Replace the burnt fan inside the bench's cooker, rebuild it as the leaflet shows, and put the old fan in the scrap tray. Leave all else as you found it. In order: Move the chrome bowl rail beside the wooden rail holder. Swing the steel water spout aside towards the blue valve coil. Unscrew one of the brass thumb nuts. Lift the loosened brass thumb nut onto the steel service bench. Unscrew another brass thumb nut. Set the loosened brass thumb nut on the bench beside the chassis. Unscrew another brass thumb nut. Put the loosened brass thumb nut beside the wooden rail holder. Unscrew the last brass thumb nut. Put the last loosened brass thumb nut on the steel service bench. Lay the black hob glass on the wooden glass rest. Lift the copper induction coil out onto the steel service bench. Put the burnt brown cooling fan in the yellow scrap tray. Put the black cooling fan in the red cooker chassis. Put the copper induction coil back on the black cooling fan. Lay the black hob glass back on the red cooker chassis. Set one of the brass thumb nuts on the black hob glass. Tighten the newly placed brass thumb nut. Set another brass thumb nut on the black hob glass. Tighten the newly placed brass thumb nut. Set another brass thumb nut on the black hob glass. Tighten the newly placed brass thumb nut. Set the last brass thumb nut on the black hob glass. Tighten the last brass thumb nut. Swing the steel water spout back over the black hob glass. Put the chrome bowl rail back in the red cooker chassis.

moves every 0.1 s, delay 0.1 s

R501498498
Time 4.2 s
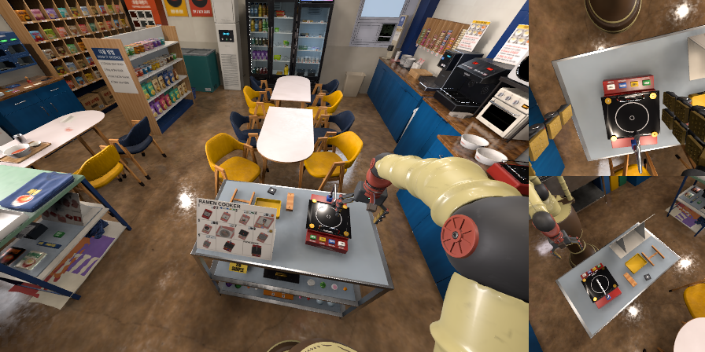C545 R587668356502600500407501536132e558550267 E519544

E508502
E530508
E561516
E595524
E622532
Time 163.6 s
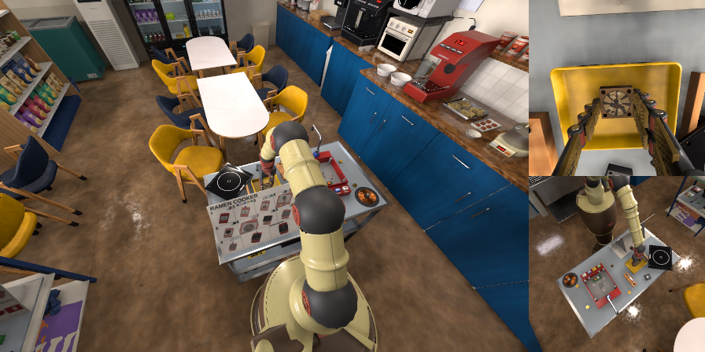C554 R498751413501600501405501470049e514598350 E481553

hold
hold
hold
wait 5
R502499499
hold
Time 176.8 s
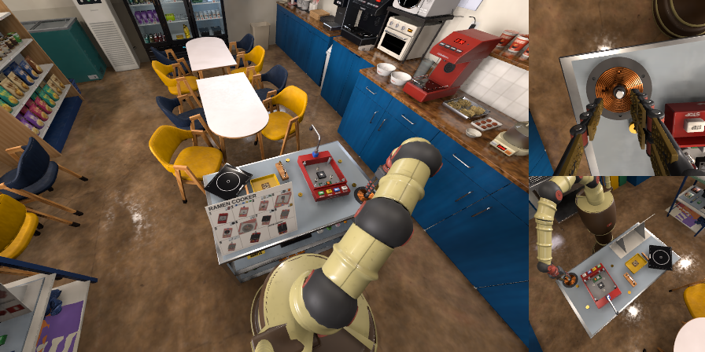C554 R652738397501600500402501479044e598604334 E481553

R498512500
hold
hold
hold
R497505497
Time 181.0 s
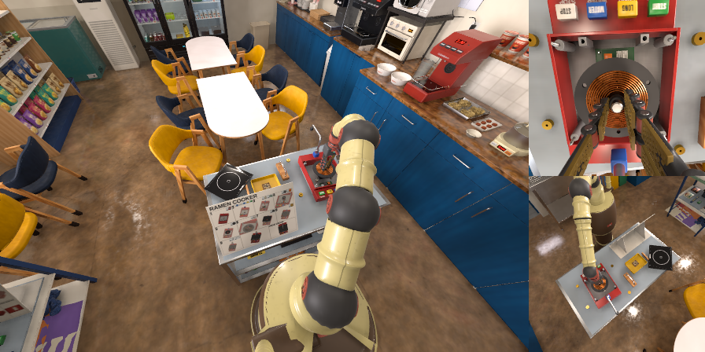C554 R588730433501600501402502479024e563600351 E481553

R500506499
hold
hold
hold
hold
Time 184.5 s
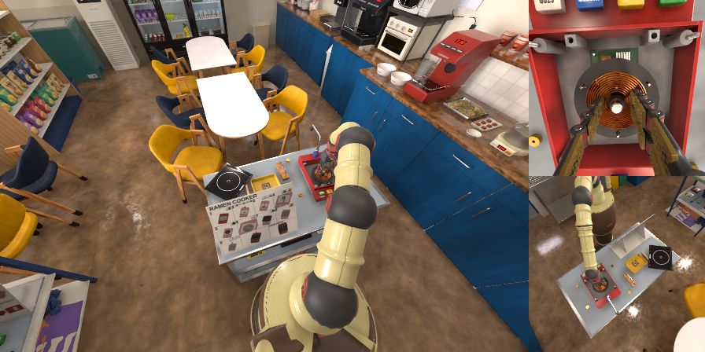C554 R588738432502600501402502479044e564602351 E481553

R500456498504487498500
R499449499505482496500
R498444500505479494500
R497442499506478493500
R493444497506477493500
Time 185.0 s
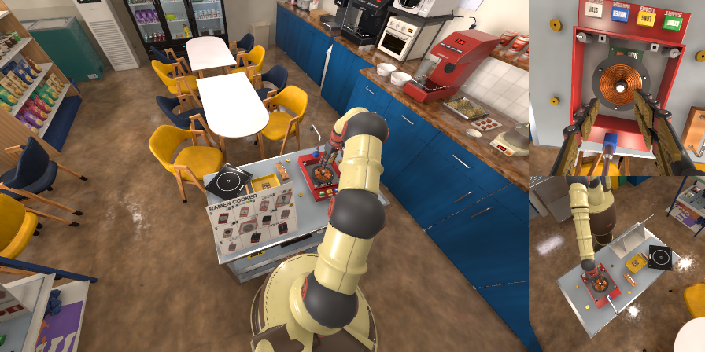C554 R589712433507599512413512452063e559580341 E481553

R484449493506474491500
R473454491506472489500
R461465489505472488500
R454477487505474488500
R451489485504477489500
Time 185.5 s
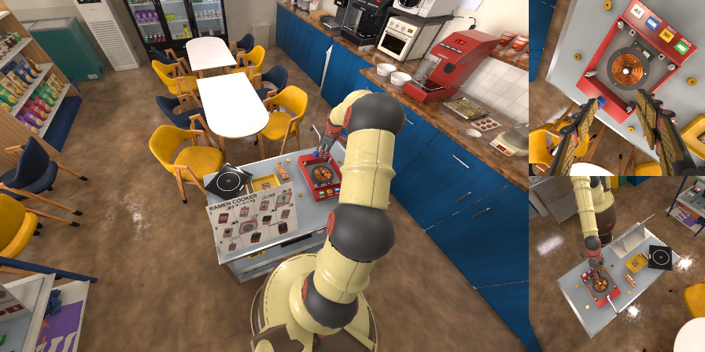C554 R576689430516594529451533419063e546561325 E481553

R451495484503479489500
R449498483502480488500
R446498483503480488500
R445498483503480488500
R446498483502481487500
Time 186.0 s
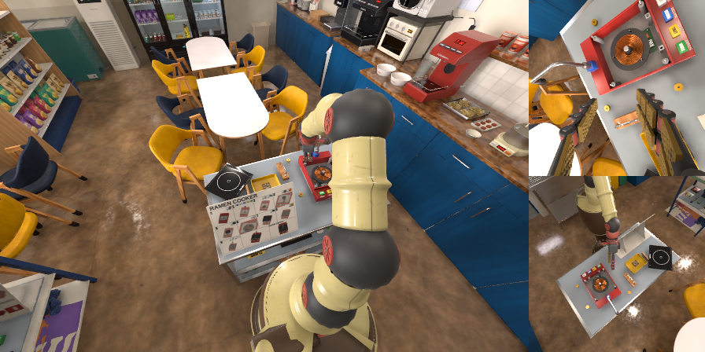C554 R548687422523588543495545411063e532556313 E481553

R448499483501481487500
R449499483501481486500
R451500483501482486500
R452500483501483485500
R452499484501483485500e474506495
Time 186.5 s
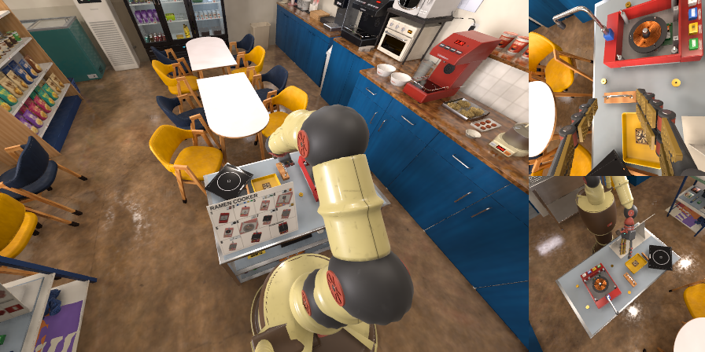C553 R521686414529579554538542418063e520559304 E481553

R450498486500483484500e473506498
R449499486500483484500e470508500
R449500485500484483500
R449499484500485483500
R449500484499485483500
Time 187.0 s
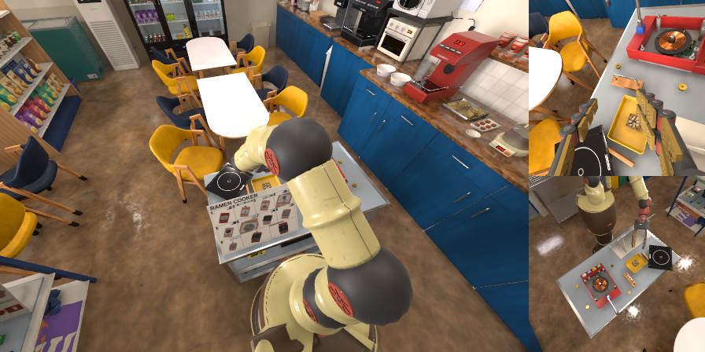C553 R492686406534569564572524435063e504562302 E481553

R450499483499485482500
R451498482499486482500
R450496483499487481500
R449496486499487481500
R450498486499488481500
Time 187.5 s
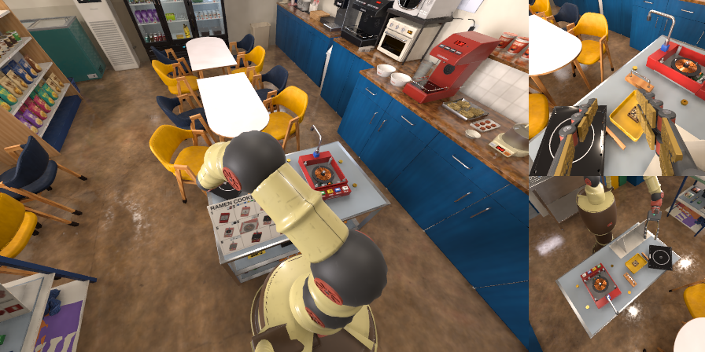C553 R464685397539557573590493457063e485569301 E481553

R452498486498489480500
R453498484498489479500
R453498483498489479500
R453503483498489478500
R453510484498489476500
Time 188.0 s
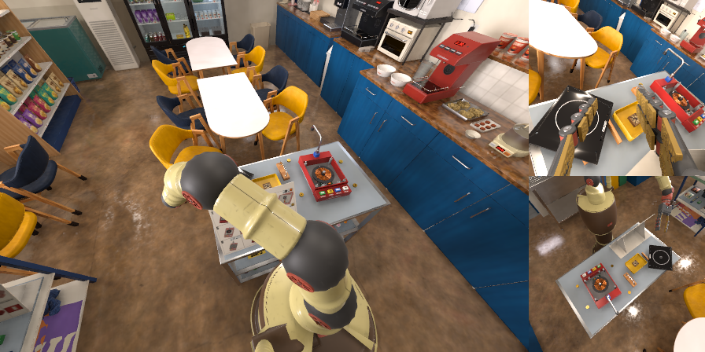C553 R436685389543543579587456477063e465580297 E481553

R460522486497490473500
R468532489497490472500
R479542493497491473500
R489547495497493474500
R498551498497494476500
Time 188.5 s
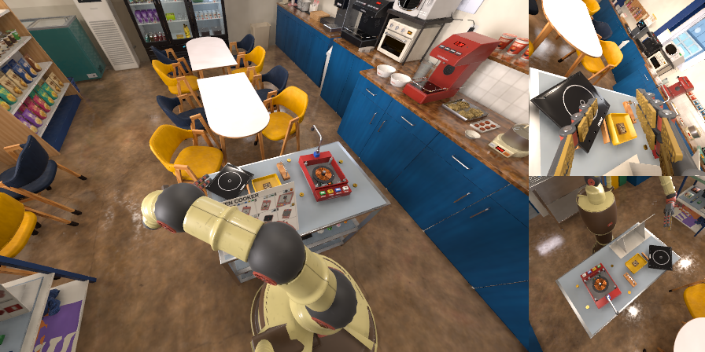C553 R418702383547525585556417494063e447608297 E481553

R502553501497495477500
R504554501497495477500
R504554501497496478500
R504549500497497482500
R503541499498498487500
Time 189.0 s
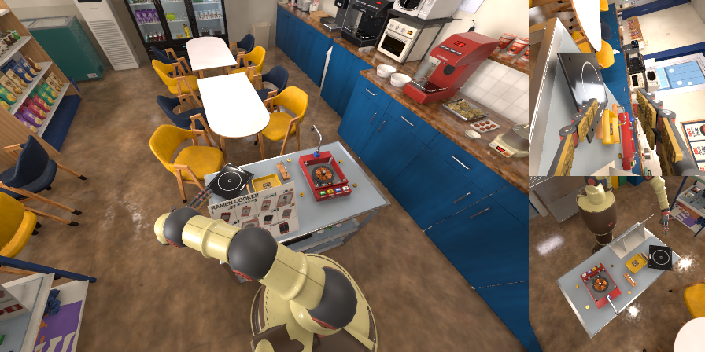C553 R417732383549509587515401502063e439642299 E481553

R502530500499498492500
R503521501
R503509501500499500500
R502501501
hold
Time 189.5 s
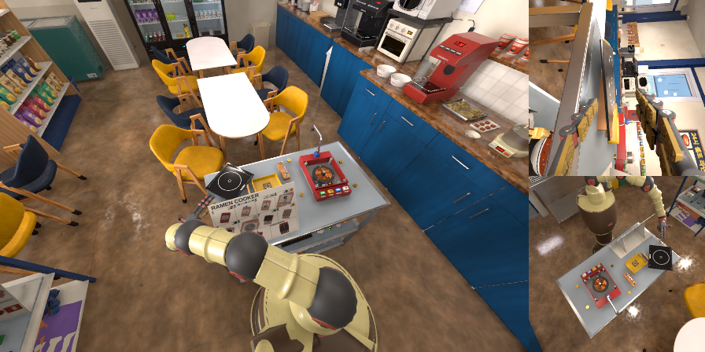C553 R417745383548505587505400503063e440655299 E481553

hold
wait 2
R502499500
R503499500
hold
R503498500
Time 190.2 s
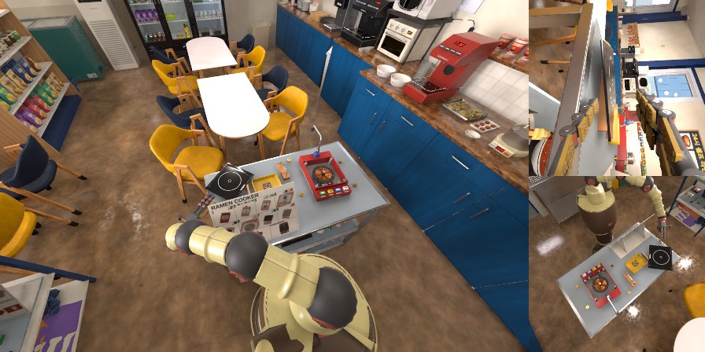C553 R418745384548505588505400503063e440654299 E481553

hold
hold
R507498508
R513498517
R516497522
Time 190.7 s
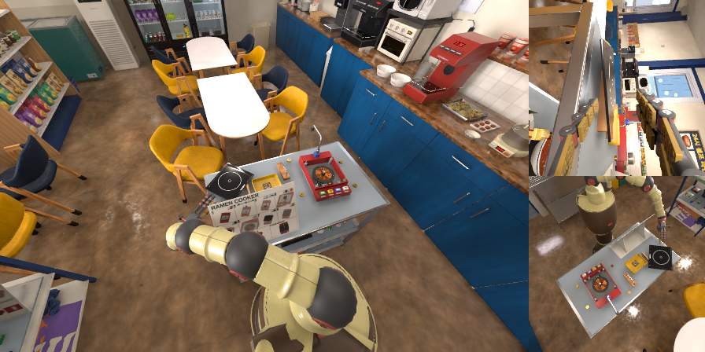C553 R419745386548505588505400503063e441654302 E481553

R516497523
R515497523
R513497522500500500500
R512497520
R511498517500500500460
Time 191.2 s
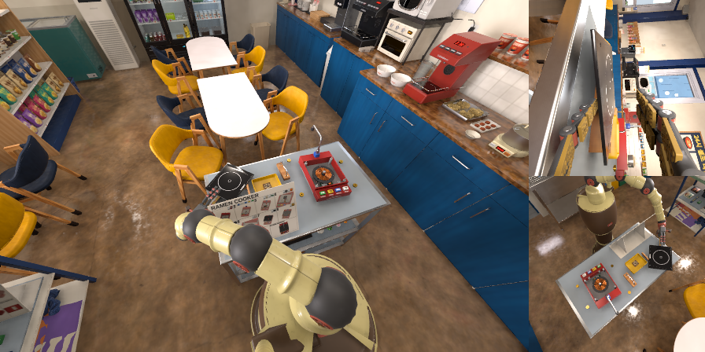C553 R426745398548506587505400504063e445653310 E481553

R507499509500500500460
R503498502499500501460
R502498499498500501500
R502498499498500501500
R502498500498500501460
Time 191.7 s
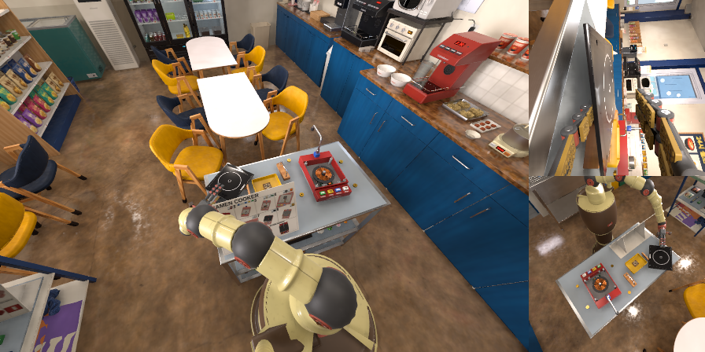C553 R429745402548508587506400506054e446652311 E481553

R502498500498500502460
R502498500498500502460
R502497500498500501466
hold
hold
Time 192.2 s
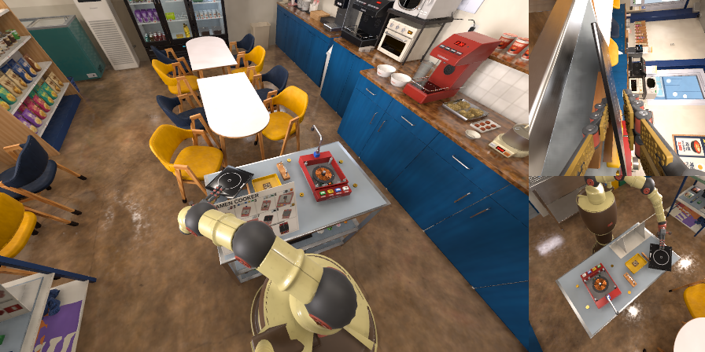C554 R429745402548512587508401510013e446649312 E481553

hold
hold
R500497498
hold
hold
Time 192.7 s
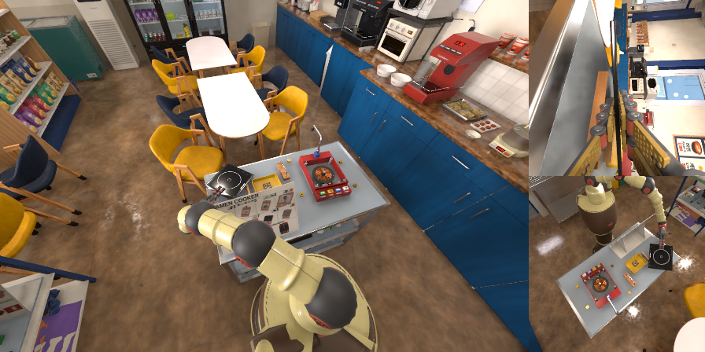C554 R429745402548512587508401510006e446649311 E481553

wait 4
R501496499
hold
hold
hold
R501491499503500499500
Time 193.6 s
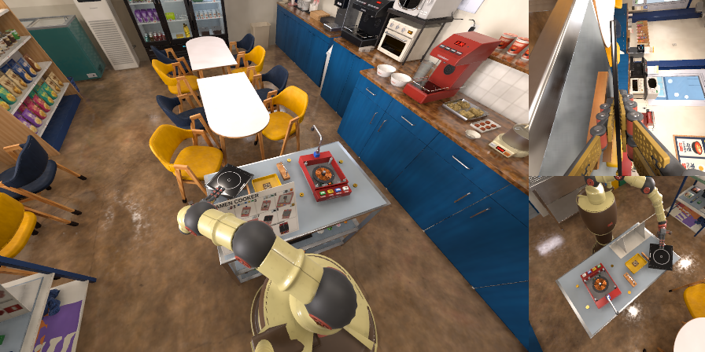C554 R429745402548513587508401510006e446648311 E481553

R501486498506500497500
R501482499508500496500
R503481499509500496500
R504475499507500497500
R504469499505500497500
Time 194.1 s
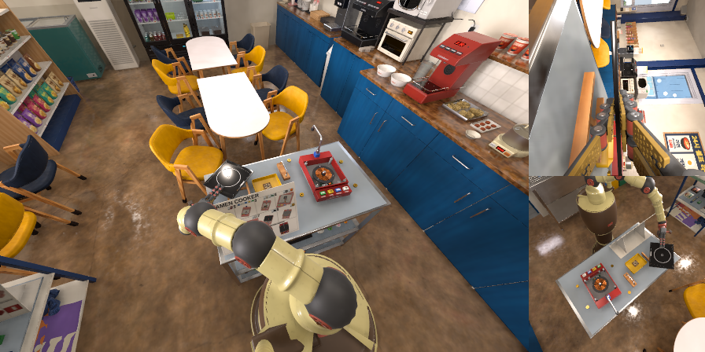C554 R430737401548503588503400501006e446647311 E481553

R502457499504501498500
R500449499
R499443500
R501443500
R503443501
